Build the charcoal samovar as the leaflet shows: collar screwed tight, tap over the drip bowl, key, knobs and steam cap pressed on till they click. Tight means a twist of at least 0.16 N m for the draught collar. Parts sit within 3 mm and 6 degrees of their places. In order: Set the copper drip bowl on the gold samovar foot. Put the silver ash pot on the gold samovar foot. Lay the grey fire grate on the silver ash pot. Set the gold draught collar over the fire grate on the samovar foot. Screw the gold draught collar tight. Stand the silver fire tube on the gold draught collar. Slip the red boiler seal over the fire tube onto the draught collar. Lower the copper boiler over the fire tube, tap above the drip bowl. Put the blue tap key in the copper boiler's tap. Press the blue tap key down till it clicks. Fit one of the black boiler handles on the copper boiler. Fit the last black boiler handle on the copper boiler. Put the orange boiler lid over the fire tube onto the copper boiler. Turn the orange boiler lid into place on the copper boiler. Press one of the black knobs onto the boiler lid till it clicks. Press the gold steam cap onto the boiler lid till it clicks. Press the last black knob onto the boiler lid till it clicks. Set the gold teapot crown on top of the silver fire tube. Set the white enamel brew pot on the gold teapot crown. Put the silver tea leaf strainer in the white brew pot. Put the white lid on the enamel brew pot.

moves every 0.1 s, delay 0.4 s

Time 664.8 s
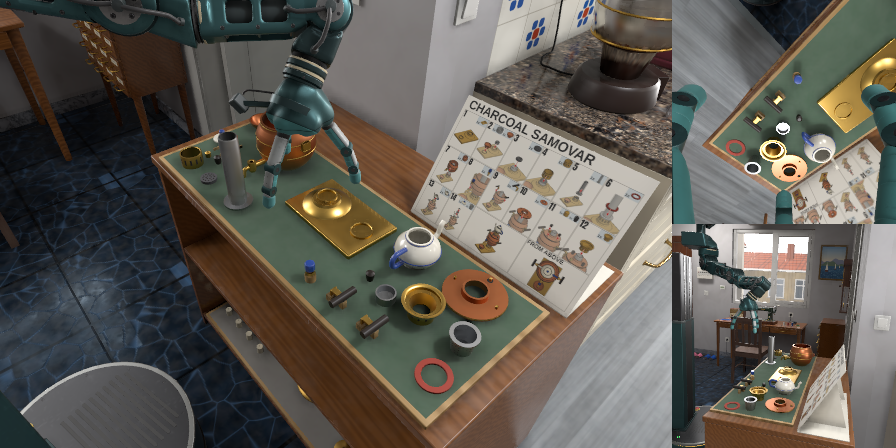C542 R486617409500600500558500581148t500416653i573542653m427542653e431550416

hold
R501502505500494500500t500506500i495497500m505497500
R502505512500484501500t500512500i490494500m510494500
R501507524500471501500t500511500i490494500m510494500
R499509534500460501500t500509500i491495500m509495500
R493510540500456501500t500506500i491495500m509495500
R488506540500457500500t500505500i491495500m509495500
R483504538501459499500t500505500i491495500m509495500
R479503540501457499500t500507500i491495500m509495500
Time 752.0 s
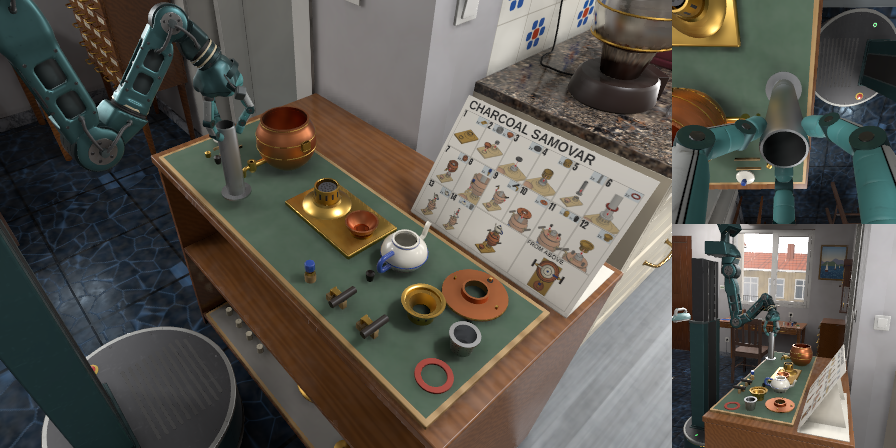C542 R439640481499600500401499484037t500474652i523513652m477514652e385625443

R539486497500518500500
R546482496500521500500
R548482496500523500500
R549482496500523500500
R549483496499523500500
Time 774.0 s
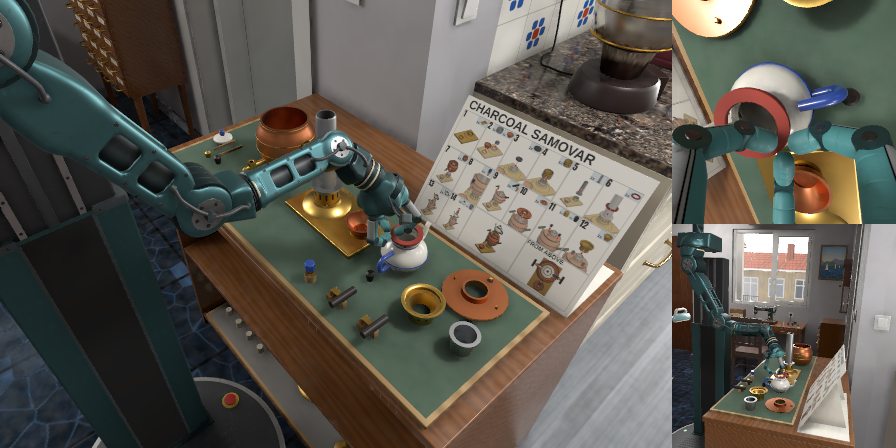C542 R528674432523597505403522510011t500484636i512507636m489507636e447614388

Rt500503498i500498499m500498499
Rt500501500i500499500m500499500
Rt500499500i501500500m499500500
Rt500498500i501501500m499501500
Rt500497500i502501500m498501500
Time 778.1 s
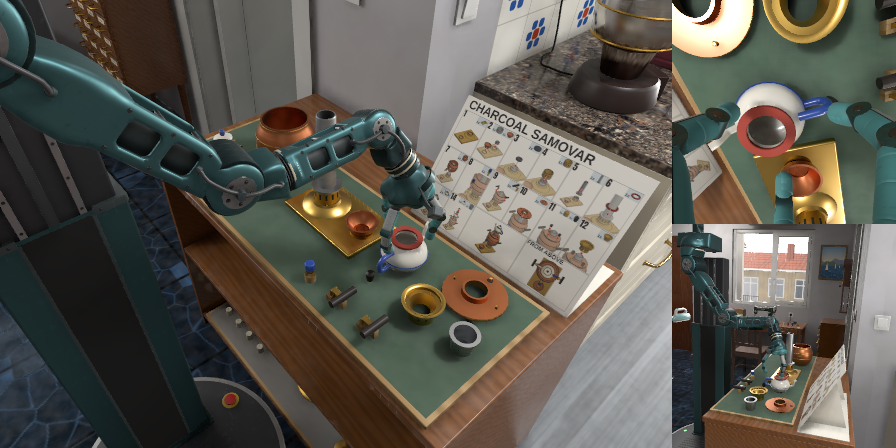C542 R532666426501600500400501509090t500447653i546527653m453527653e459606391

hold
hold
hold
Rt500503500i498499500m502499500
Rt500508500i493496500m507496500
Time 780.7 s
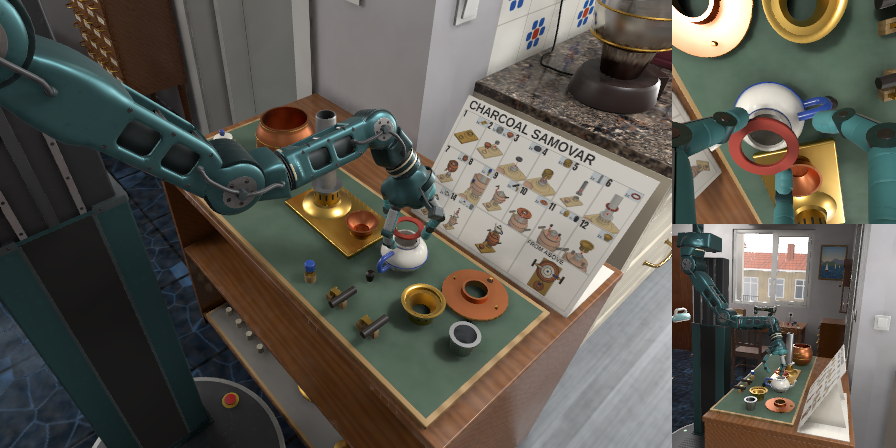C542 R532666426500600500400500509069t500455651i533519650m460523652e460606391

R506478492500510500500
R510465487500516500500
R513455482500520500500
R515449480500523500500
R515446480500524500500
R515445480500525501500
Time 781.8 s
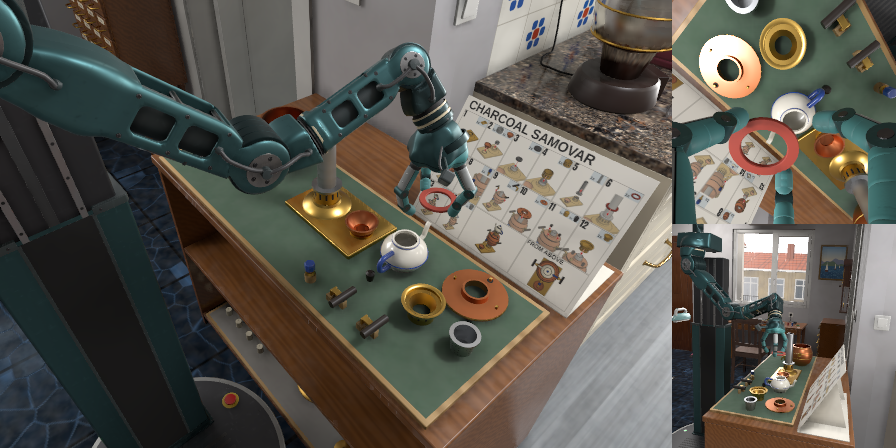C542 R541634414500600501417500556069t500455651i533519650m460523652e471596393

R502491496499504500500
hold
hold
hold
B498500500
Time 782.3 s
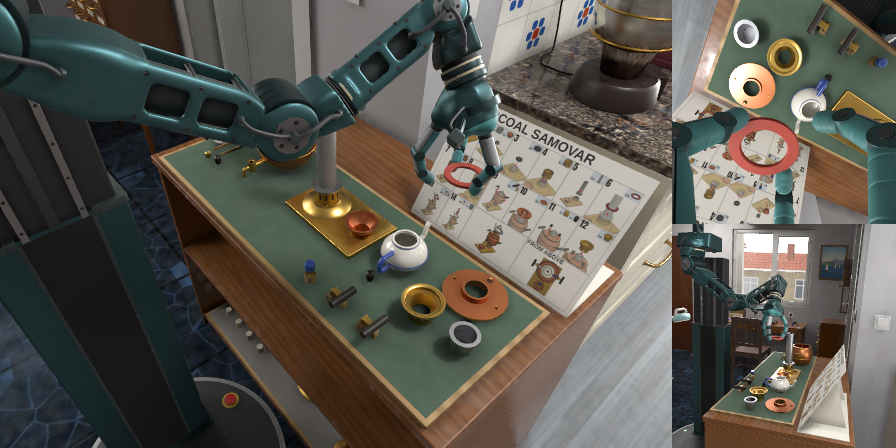C542 R546616407500600501437499577069t500455651i533519650m460523652e480584394

B491500500
B480500500
B469500500
B460500500
B451500500
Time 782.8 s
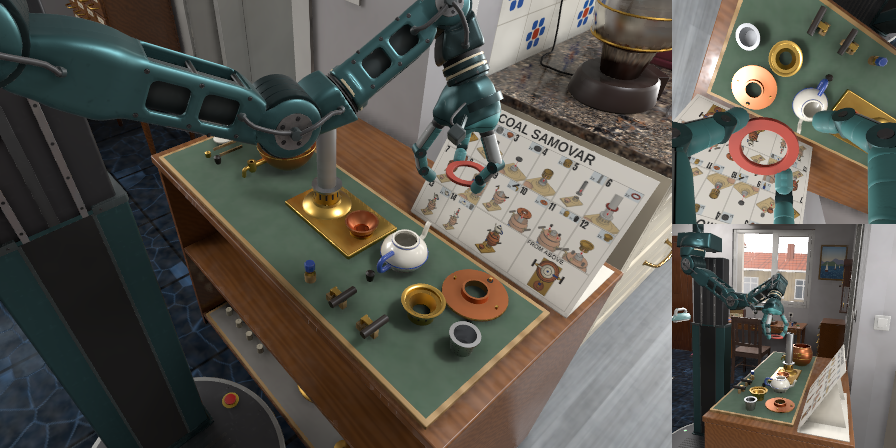C542 R546615407500600500437500578069t500455651i533519650m460523652e481583394

B442500502
B438500501
B436500500
B434500500
B433500500
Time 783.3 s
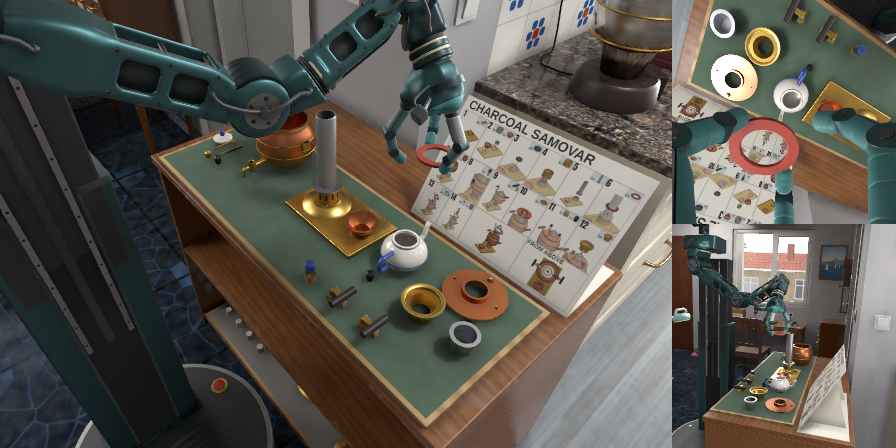C542 R533614421500600500437500578069t500455651i533519650m460523652e470583406

B433500500
B436500500
B441500500
B448500500
B456500500
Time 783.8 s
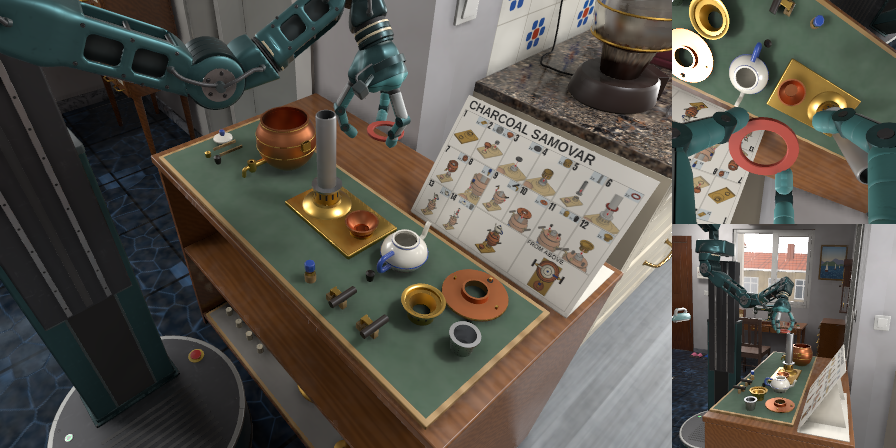C542 R513616444499600501437499578069t500455651i533519650m460523652e446583433

B464500500
B474500500
B484500500
hold
hold
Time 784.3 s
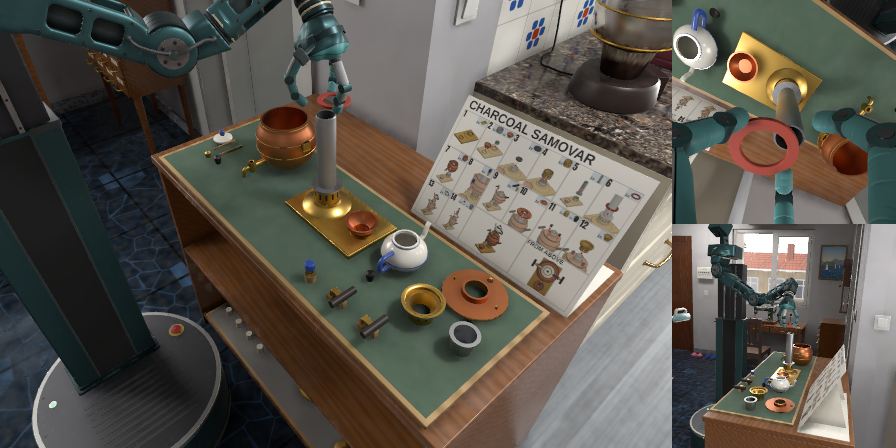C542 R491615469500600500437500578069t500455651i533519650m460523652e426583456

hold
hold
hold
hold
hold
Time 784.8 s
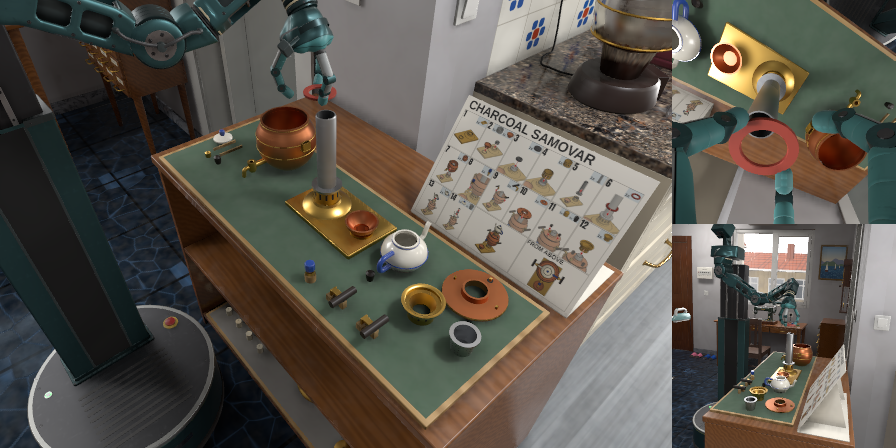C542 R486615475500600500437500578069t500455651i533519650m460523652e420583462

hold
hold
hold
R502509500
R504517501501500499500
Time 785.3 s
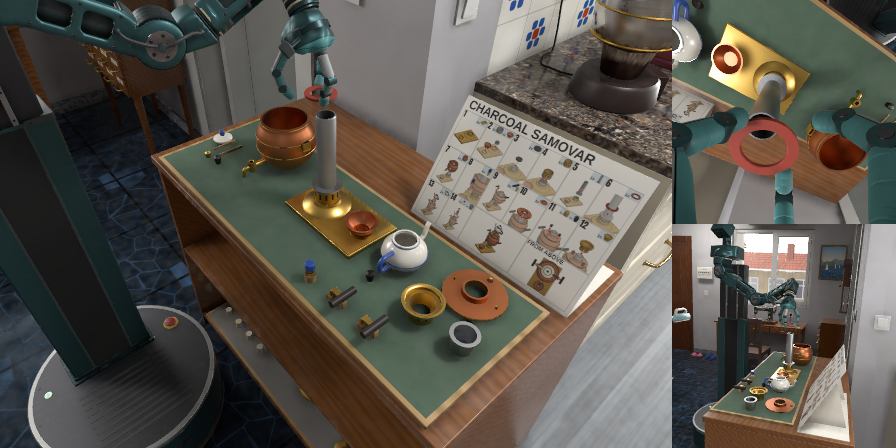C542 R486615475500600500437500578069t500455651i533519650m460523652e421583462

R504519500
R504515499502500499500
R503508499
hold
hold
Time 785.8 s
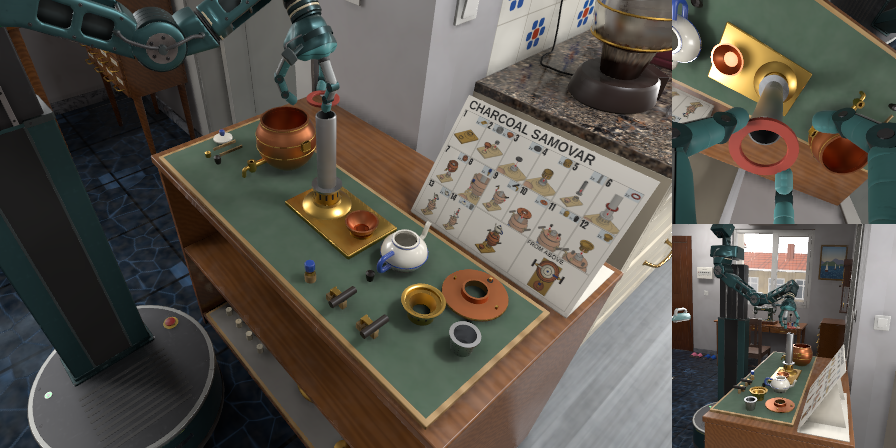C542 R487619475500600501437500578069t500455651i533519650m460523652e420584461

hold
hold
hold
hold
hold
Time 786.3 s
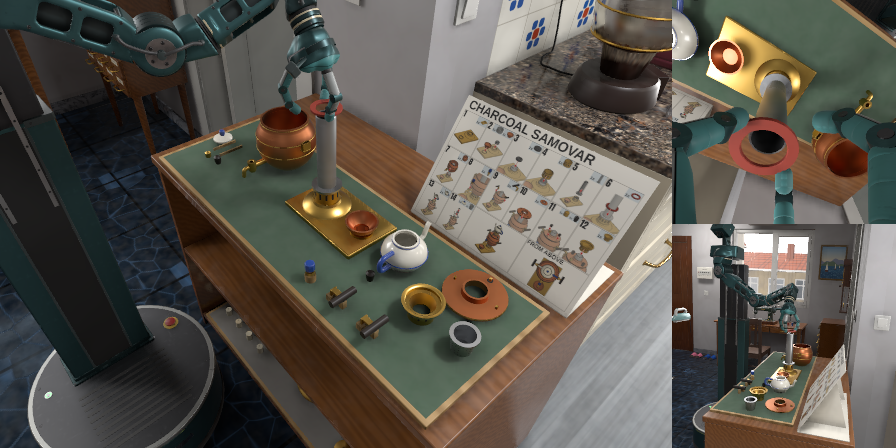C542 R488623474501600502437499578069t500455651i533519650m460523652e420585460

hold
R499505501499500500500
R498511501
R499514501
R500512500
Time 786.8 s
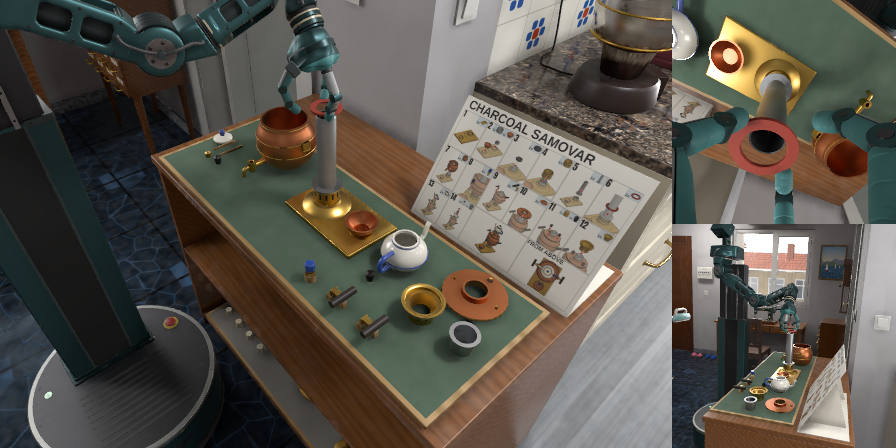C542 R488623475501600502437499578069t500455651i533519650m460523652e420585460

R500507500
hold
hold
hold
R499510500500501495500
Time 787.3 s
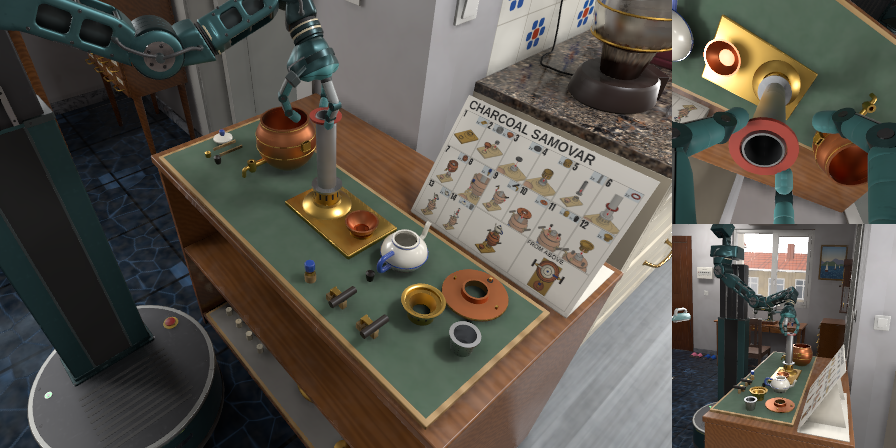C542 R488628475501600501437499578069t500455651i533519650m460523652e419587460

R498521500500501488500
R497528500502500479500
R497528500504500472500
R496528499504500471500
R497528499504500474500
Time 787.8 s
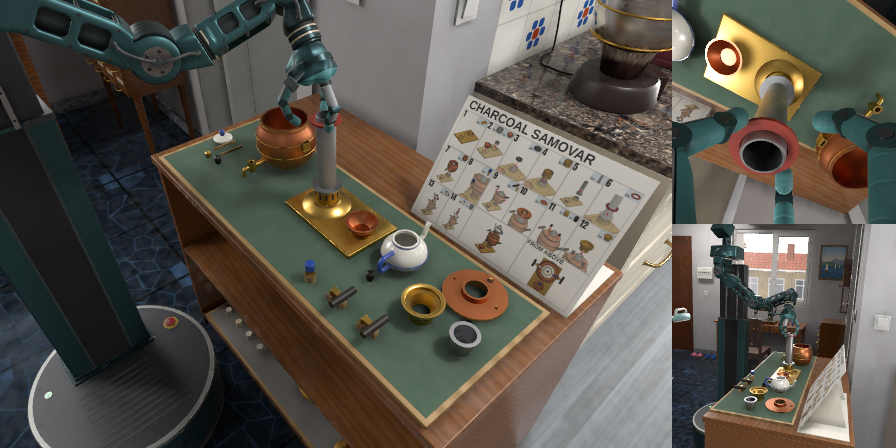C542 R488631475506600501438503578069t500455651i533519650m460523652e417589460

R499531500503499483500
R500533501
R500534501500500498500
R500535500
R500534500
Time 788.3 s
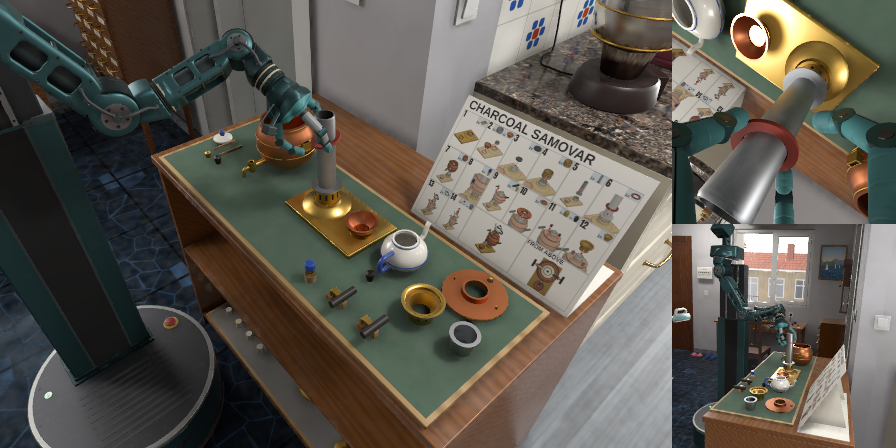C542 R488646475550586507444525579069t500455651i533519650m460523652e395611453

R499532500
R499528500
R500524500
R500518500
R500511500
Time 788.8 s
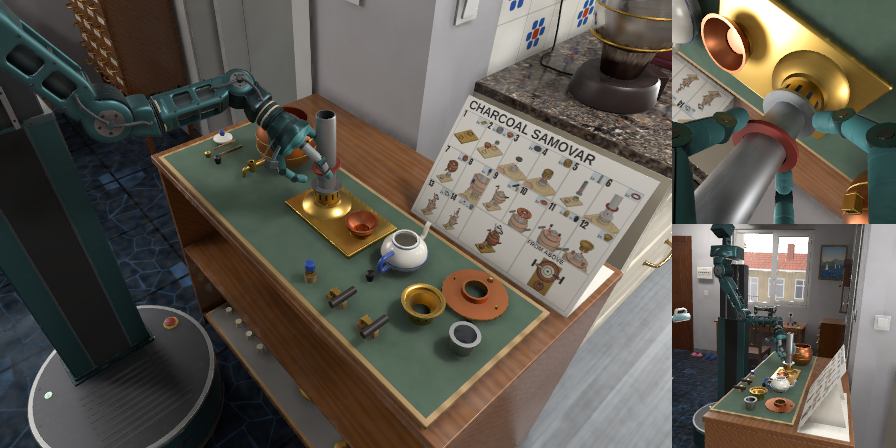C542 R488664475553585507445527579069t500455651i533519650m460523652e391614451

R500505500
hold
hold
Rt500504500m505497499
Rt500501500m502499500
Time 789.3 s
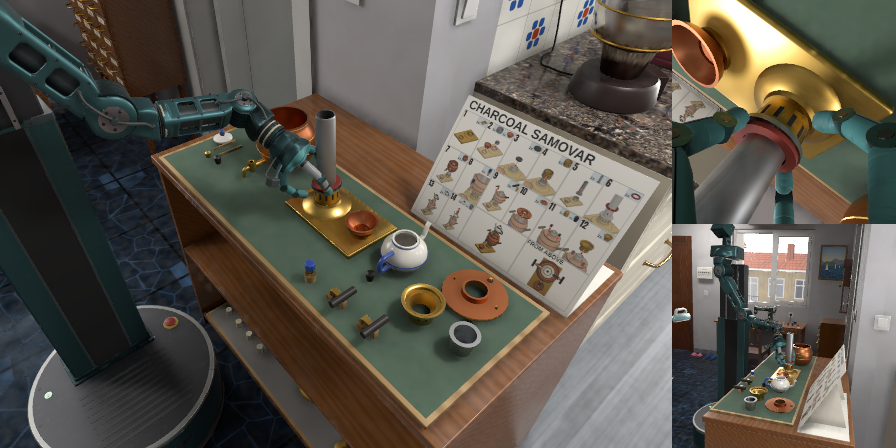C542 R488674475553585508445527579069t500455651i533519650m460523652e393613452

Rt500499501i500500501m499500500
Rt500499501i501501502
Rt500498501i502501502m499501500
Rt500498500i503502501m498501500
Rt500494500i507504501m495503500
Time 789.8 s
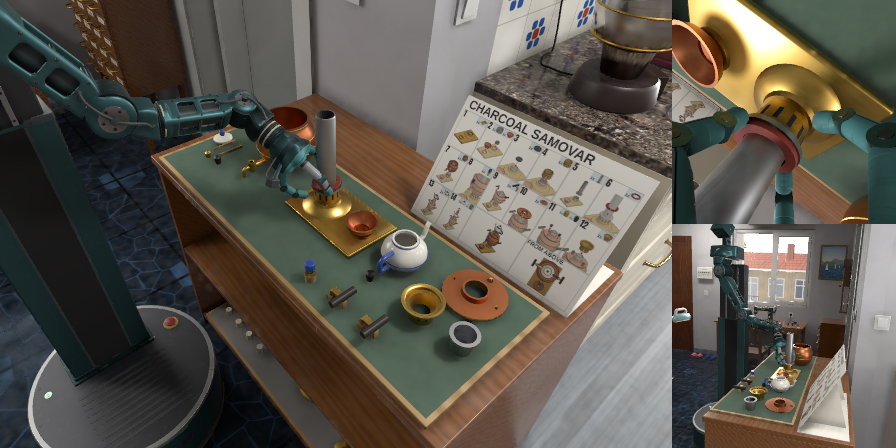C542 R488674475553585508445527579070t500455651i533519650m460523652e393613452

Rt500489500i512507500m489506500
Rt500490500i513508500
Rm495503500
Ri506503500
hold
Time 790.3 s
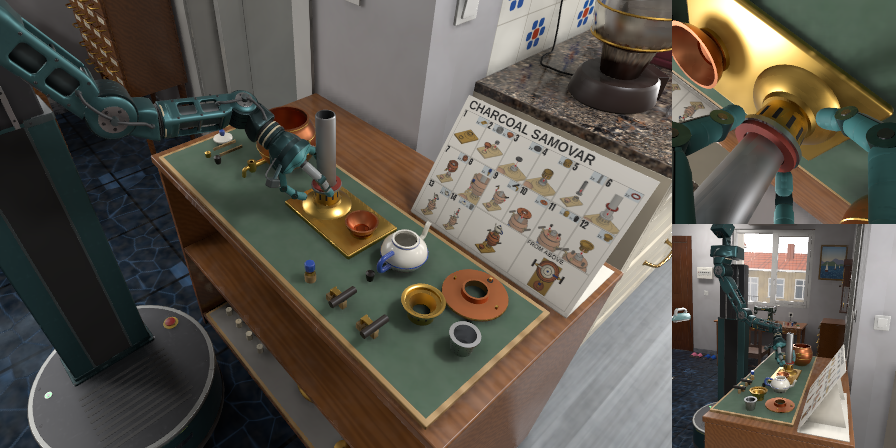C542 R488675475553585507445527579080t500450652i538522653m456525652e393613452

R500499500
R500492500
R498485499
R492483499
R484486498
R475487496
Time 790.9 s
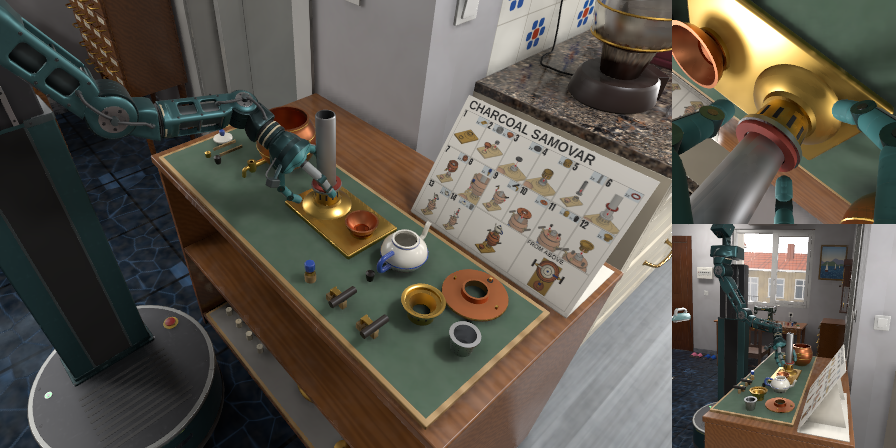C542 R488674475553585508445527579100t500442652i550529653m449530652e393613452

R470488495
R472490495
R479493497
R490496498
hold
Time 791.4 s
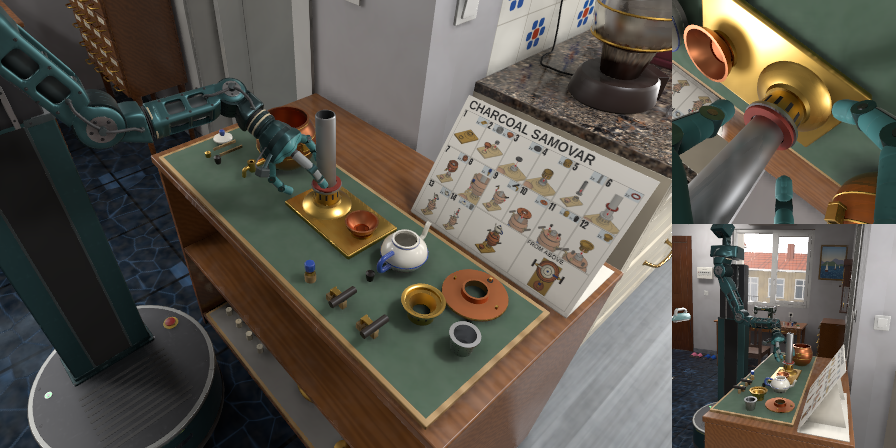C542 R482667474553585508445527579100t500442652i550529653m449530652e386617449

R500500500
hold
R500499501501501501500t500498500i503501500m499501500
R504496505505508503500t500492500i507504500m494504500
R509492510510518505500t500487500i512507500m489506500
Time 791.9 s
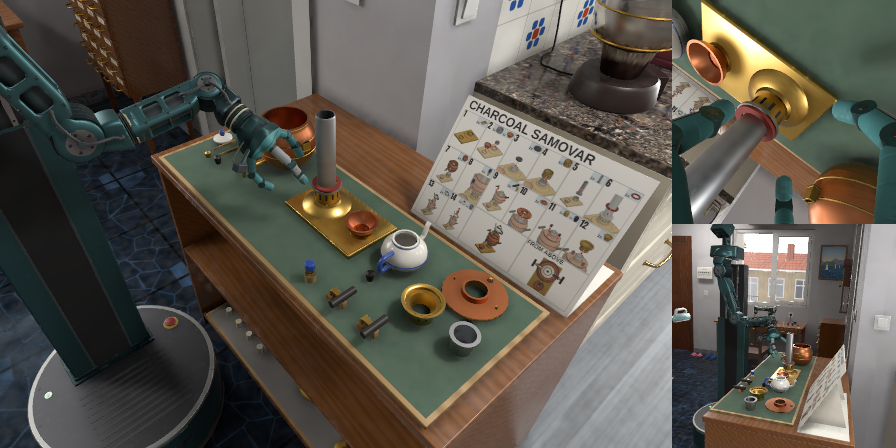C542 R473663473553585508445527579100t500442652i550529653m449530652e378621445

R515487517516529508500t500485501i515508500m485508500
R518484521521537511500t500486500i512507500m488507500
R519482524522542512500t500491500
R516482525522545511500
R511483526522546510500t500499500
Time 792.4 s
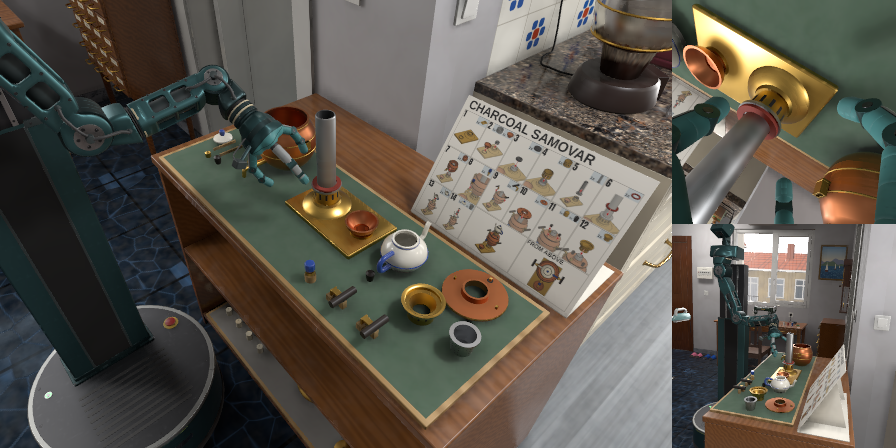C542 R474661475551586507455519587114t500434652i556532653m444533653e383618449

R507486526521546509500
R502488527520546508500
R497489527520546508500
R491491525519547508500
R488493523518547509500
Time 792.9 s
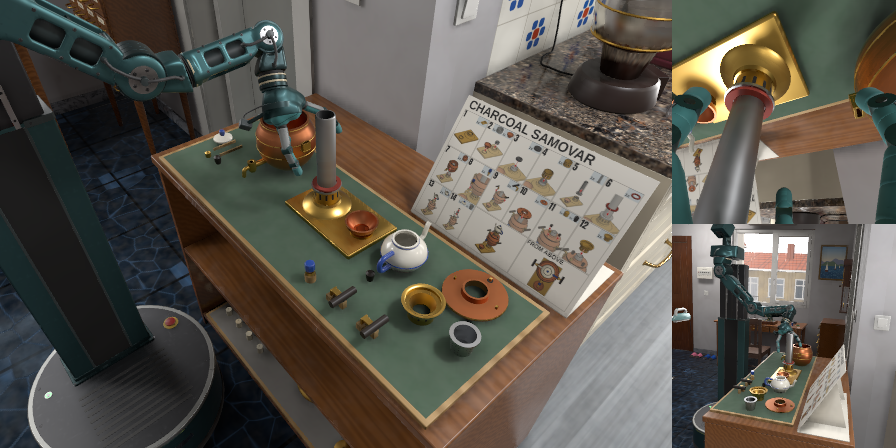C542 R483653488540591509531478593142t500420653i568539653m432540653e409596464

R486495522516547511500
R486495521515548511500
R487498520513549511500
R488502518511549511500
R491503518509550511500
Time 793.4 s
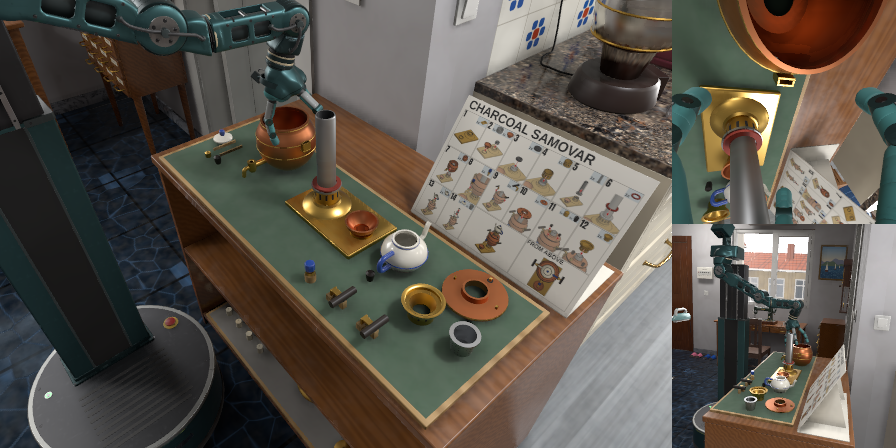C542 R480648502534594508590465525142t500420653i568539653m432540653e420579468

R493505517508550510500
R493505517507550509500
R493506516506551508500
R492506516504551508500
R492506516503550507500
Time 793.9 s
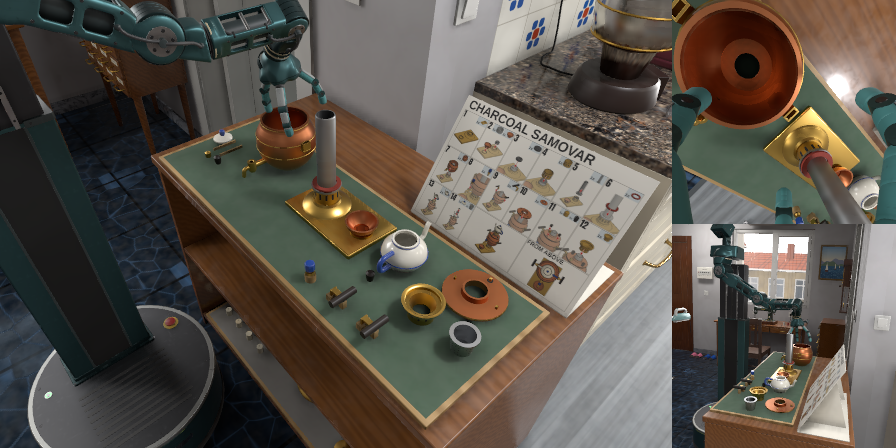C542 R473647512519598503576487437142t500420653i568539653m432540653e418583466

R493505516502546505500
R494504513501539504500
R495502509501528502500
R496502506500518501500
R498501502500509501500
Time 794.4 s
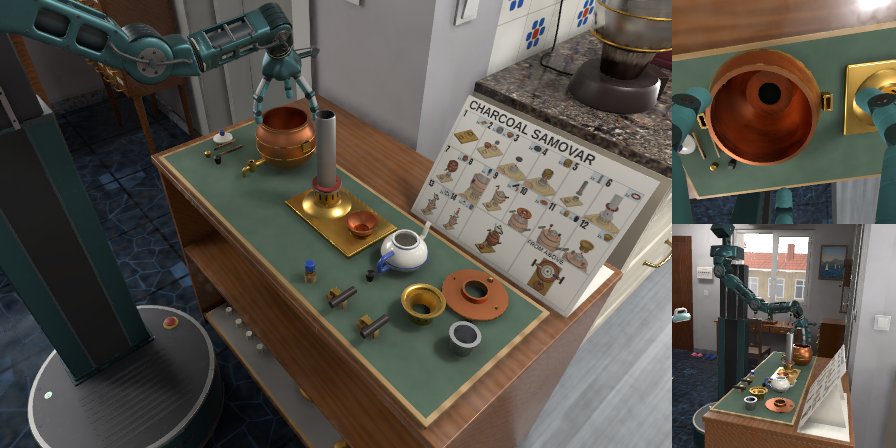C542 R469649521504600500494501400142t500420653i568539653m432540653e410593467

R500500501
hold
hold
hold
Ri501501500m499501500
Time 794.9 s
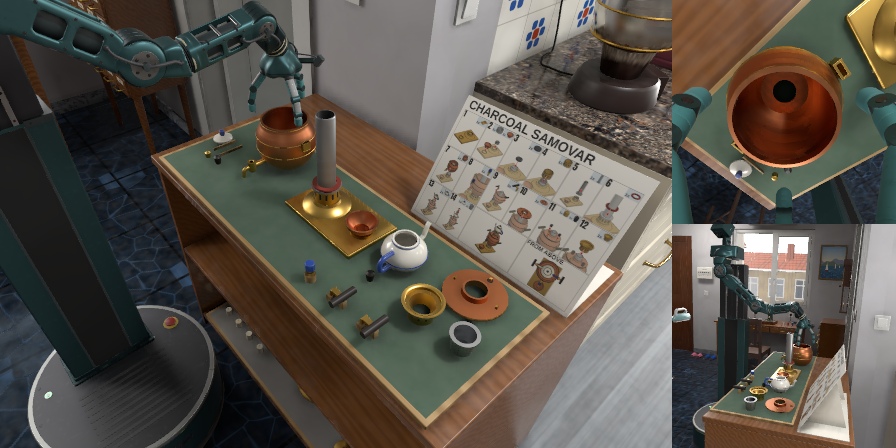C542 R466651526500600500449500414142t500420653i568539653m432540653e406595469

Rt500498500i502501500m498501500
Rt500496500i504502500m497502500
Rt500496500m497502500
Ri502501500
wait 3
R500505499t500503500i498499500m503498500
R499511499t500504501i495497502m505497502
R499515499499499500500t500516504i479488506m521488506
R500514500t500502500i498499500m502499500
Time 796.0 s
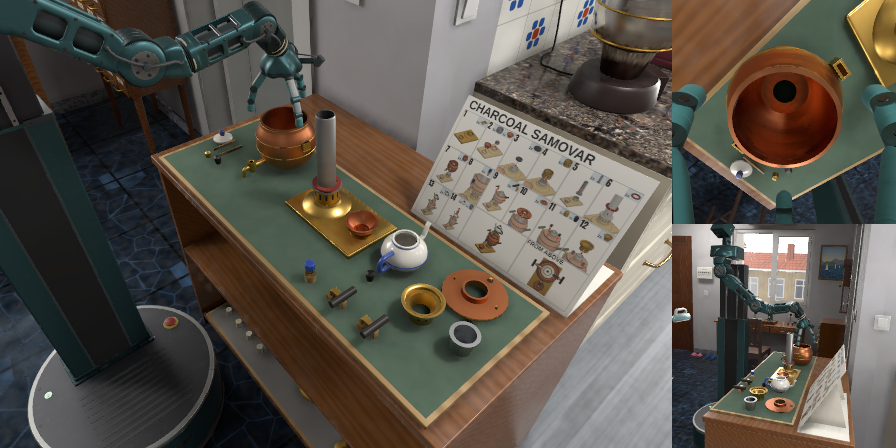C542 R466651526500600500450500414148t500416653i573542653m427542652e406595469

R500511501t500511502i485492503m515491503
R500508500t500494497i509505496m492505496
Rt500506501i493496501m507496501
Rt500493498i510506496m490506496
Ri506504497m493504497
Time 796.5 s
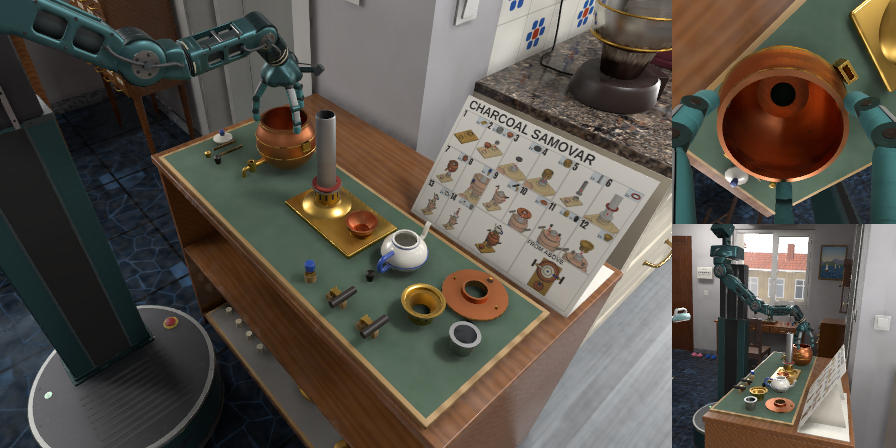C542 R466657525500600499450499413128t500425655i562536656m438536656e406595470

Rt500494498
Rt500505499i501500499m500500499
Rt500509500i496498500m504498500
Rt500508500m505497500
Rt500503500i496498500m505497500
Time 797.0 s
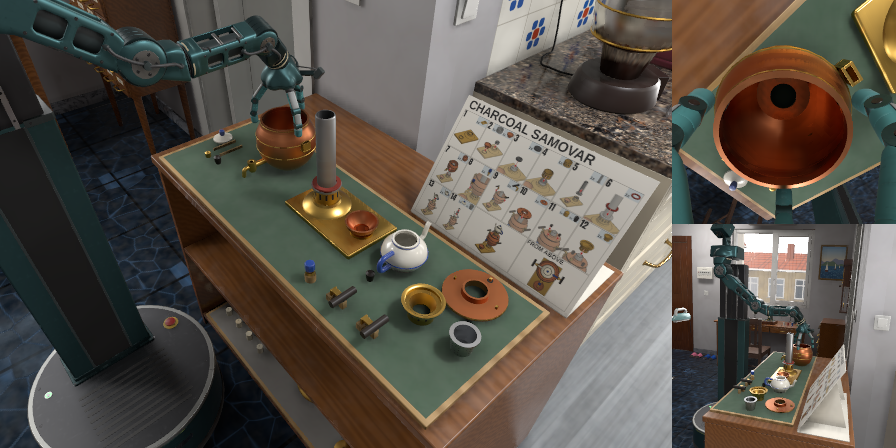C542 R466658525500600500450499413139t500422653i567539653m433539653e406595470

Rt500498500i496498500m505497500
Rt500495500i496498500m505497500
Ri496498500m505497500
Ri496498500m501500500
Ri496498500
Rt500503500i499500500m502499501
Rt500513501i488493501m514492501
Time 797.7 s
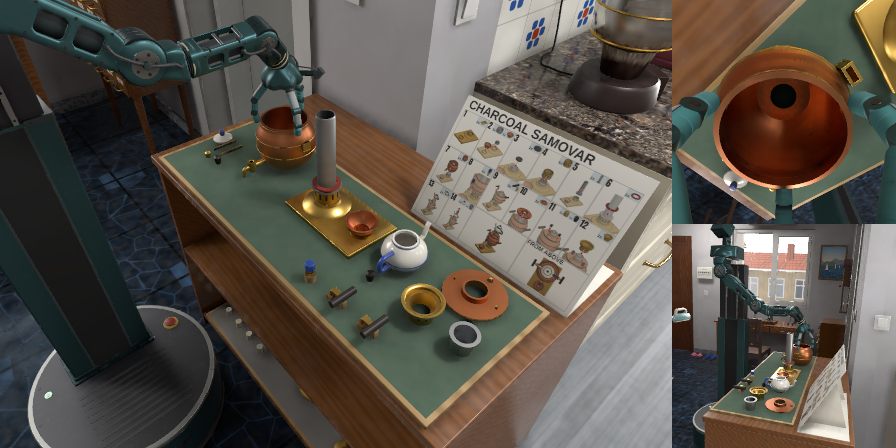C542 R466658525500600500450499413126t500426653i561535653m440535652e406595470

Rt500526501i471483499m532482499
Rt500537498i454474492m547473491
Rt500539497i451472489m551471488
Ri451472489
hold
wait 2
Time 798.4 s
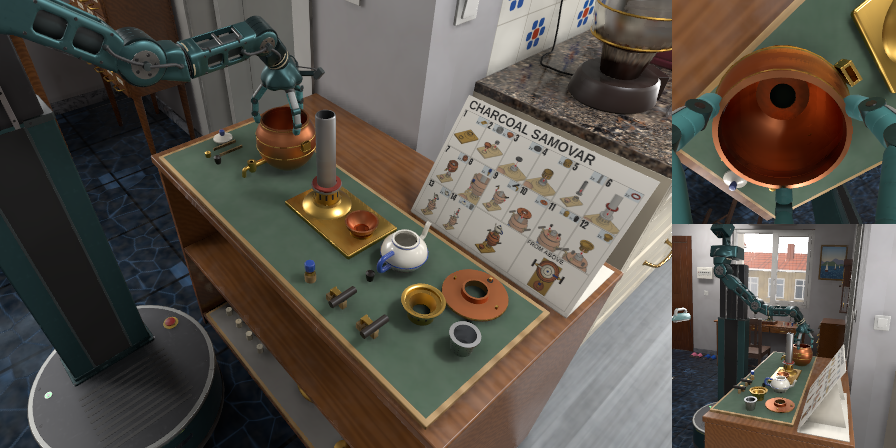C542 R466658525500600499450499413117t500431653i557533653m442533653e406595470

R500498501
R500492501
R500484501
R500481500
R499481499
R499487499
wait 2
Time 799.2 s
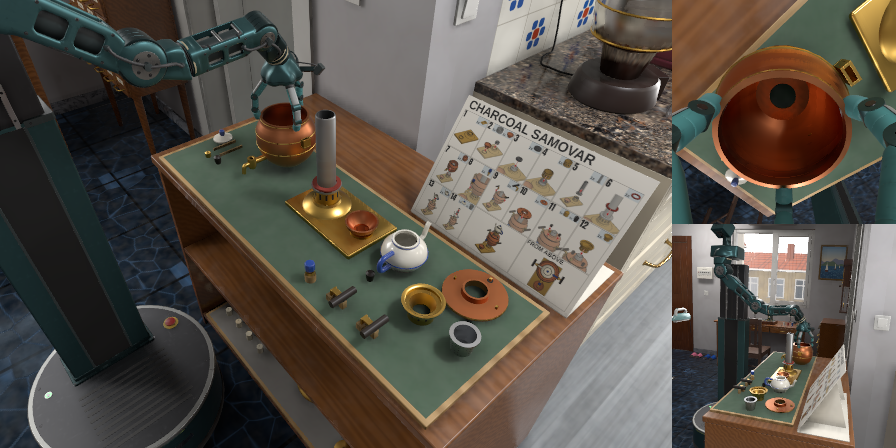C542 R466655526500600499450499413117t500431653i557533653m442533653e406595470

hold
R500489497500496500500
R500479493500492500500
R501468490501487499500
R501461488500483500500
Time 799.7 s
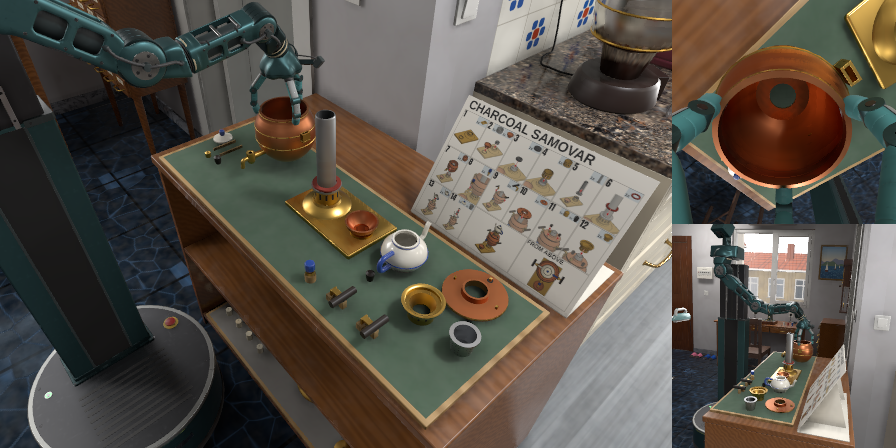C542 R466652526500600500450499413117t500431653i557533653m442533653e405595469

R502456486500481500500
R502454486500480500500
R502454485500479501500i451473489
R502453485500479501500i451473489m551471488
R502454485500480500500i451473489m551471488
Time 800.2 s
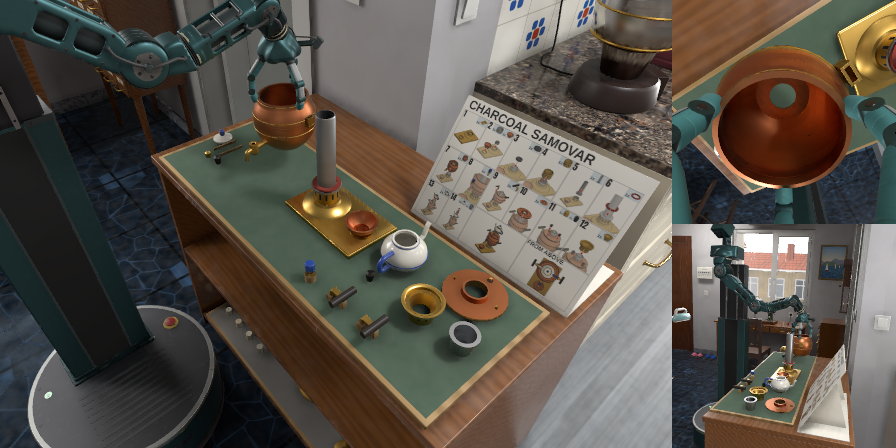C542 R467638521500600500470500405117t500431653i557533653m442533653e408595467

R501456486499481500500i451473489m551471488
R501461487499483501500i451474489m551471488
R500468490500486501500i451474489m551471488
R500476493500490501500i451474489m551471488
R500484495499494501500i451474489m551471488
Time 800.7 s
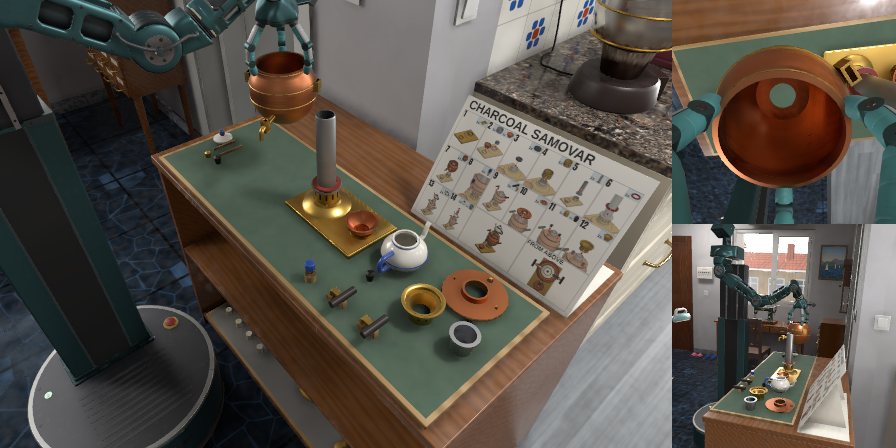C542 R468614514501600500508500400117t500431653i557533653m442533653e416586466

Ri451474489m551471488
R499496499500500500500i451474489m551471488
Ri451474489m551471488
Ri451474489m551471488
Ri451474489m551471488
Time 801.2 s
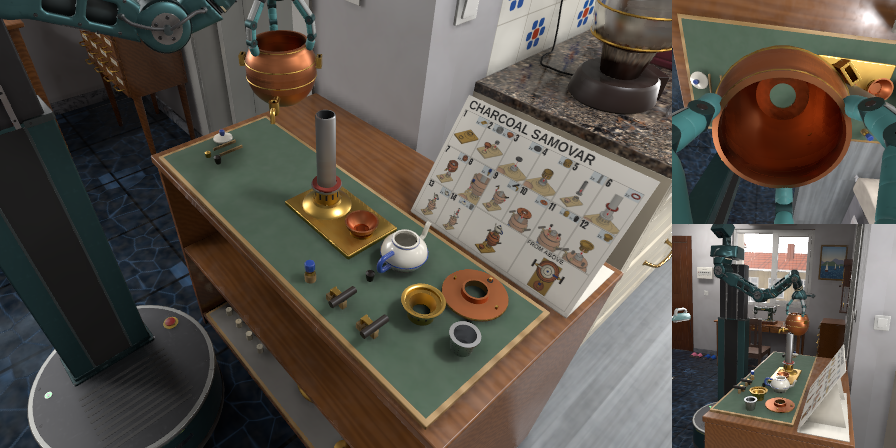C542 R469602509500600499528499404117t500431653i557533653m442533653e422577465

Ri451474489m551471488
Ri451474489m551471488
Ri451474489m551471488
Ri451474489m551471488
R498497499i451474489m551471488
Ri451474489m551471488
Ri451474489m551471488
R500495500i451474489m551471488
R500489500i451474489m551471488e501490500
R499481500i451474489m551471488e500483500
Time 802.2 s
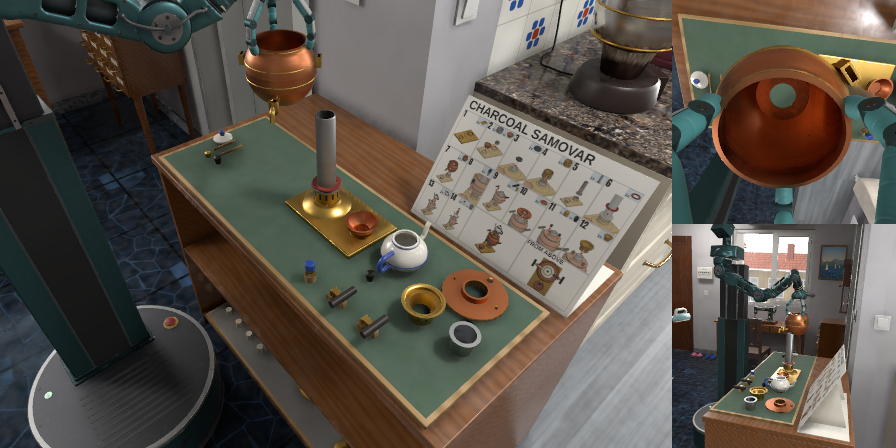C542 R468602509500600500527500404117t500431653i557533653m442533653e422577465

R499474499i451474489m551471488e501477500
R498472499i451474489m551471488e501476501
R499474499i451475489m551471488e501477500
R499477500i451475489m551471488e500479500
R500479500i451475489m551471488e500480500
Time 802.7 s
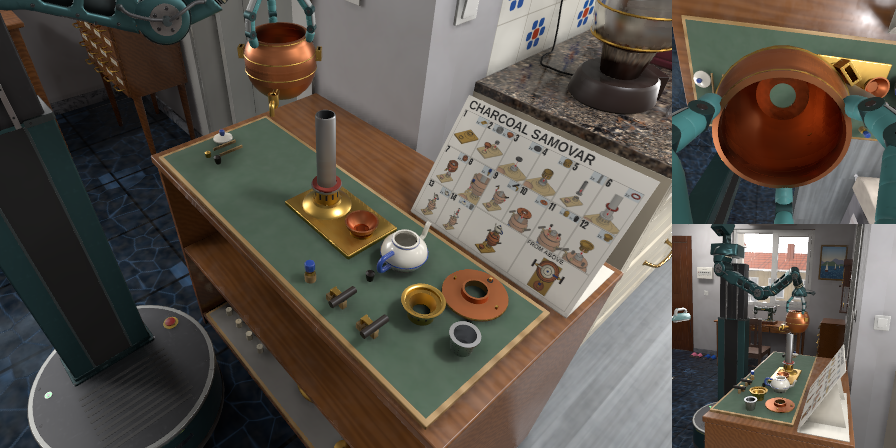C542 R469597509500600500527500404117t500431653i557533653m442533653e423573466

R499482500i451475489m551471488e500482500
R499488499i451475489m551471488e499486499
R499494499i451475489m551471488
Ri451475489m551471488
Ri451475489m551471488
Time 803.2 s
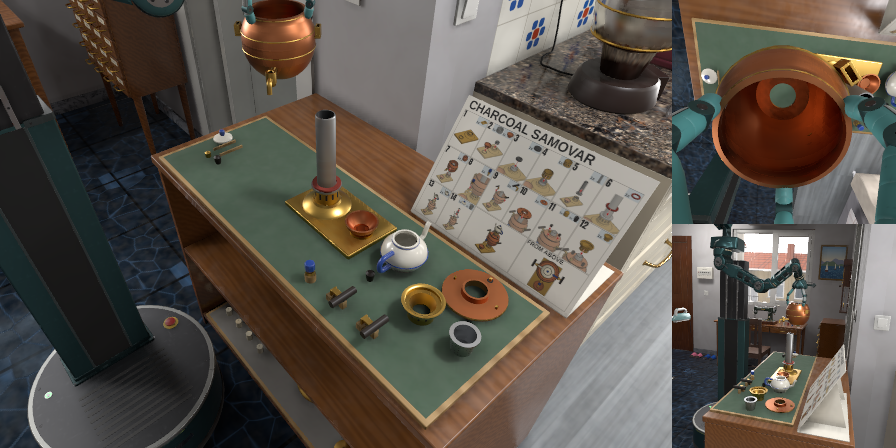C542 R468585509500600500527500404117t500431653i557533653m442533653e423561466

Ri451475489m551471488
Ri451475489m551471488
Rt500539497i451475489m551471488 B502500500
Ri451475489m551471488 B508500500
Ri451475489m551471488 B517500500
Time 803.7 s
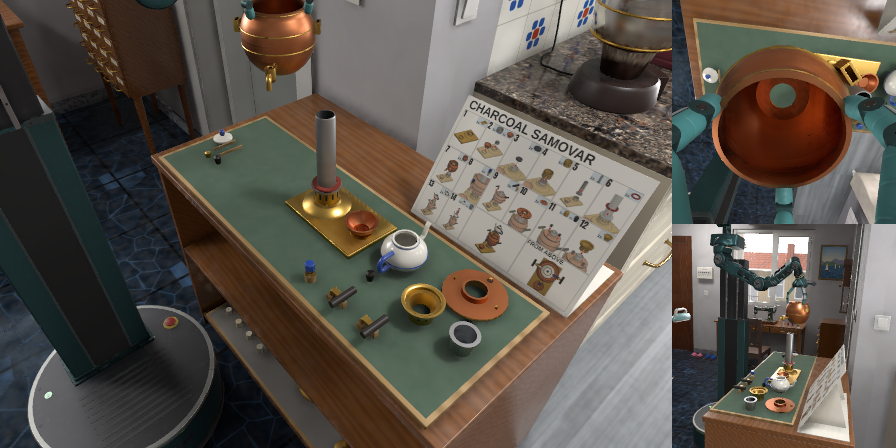C542 R468583509500600500527500404117t500431653i557533653m442533653e422558465

Ri451475489m551471488 B527500500
Ri451475489m551471488 B537500500
Ri451475489m551472488 B545500500
Ri451475489 B551500500
Ri451475489 B557500501
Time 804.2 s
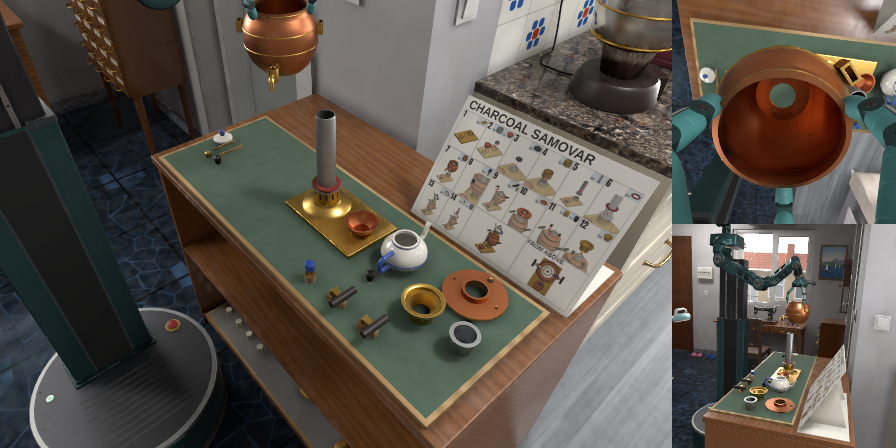C542 R471583507500600499527499404117t500431653i557533653m442533653e425558463

Ri451475489 B562500501
Ri451475489 B566500500
Ri451475489 B568500500
Ri451475489 B570500500
Ri451475489 B570500501
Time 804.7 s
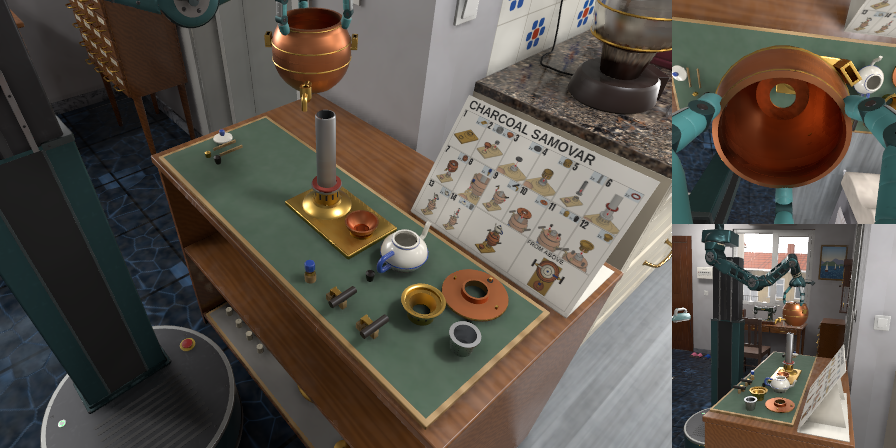C542 R489583486500600500527500404117t500431653i557533653m442533653e441558444

Ri451476489m551472488 B569500500
Ri450476489m551472488 B567500501
Ri451476489m551472488 B562500500
Ri451476489m551472488 B557500500
Ri451476489m551472488 B552500500
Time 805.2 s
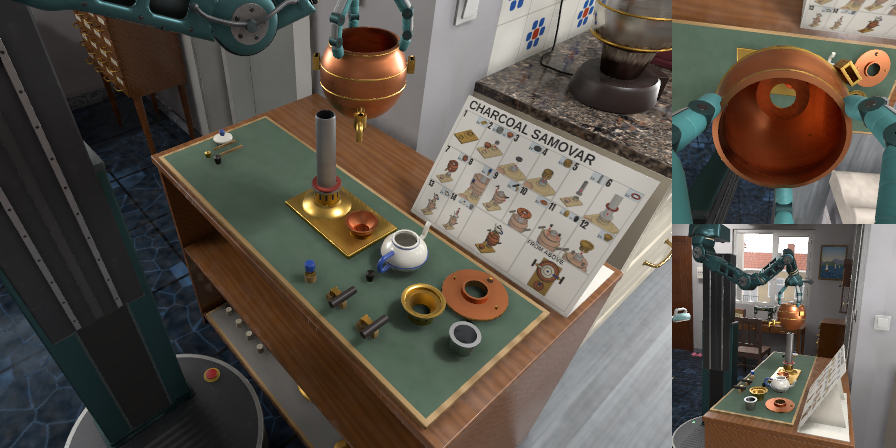C542 R514583460500600499528499404117t500431653i557533653m442533653e466558417

Ri450476489m551472488 B545500500
Ri450476489m551472488 B535500501
Ri450476489m551472488 B527500502
Ri450476489m551472488 B519500501
Ri450476489m551472488 B510500498
